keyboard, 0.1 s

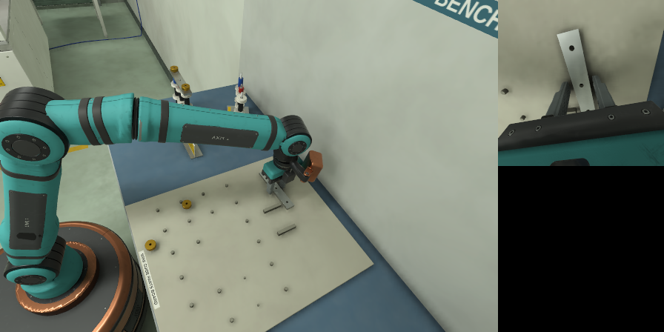R 155 679 507, -1 100 0, 85 1 53, 40. Base. Camera 701, 7 75 65, 100 -10 0

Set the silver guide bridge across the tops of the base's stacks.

> x40
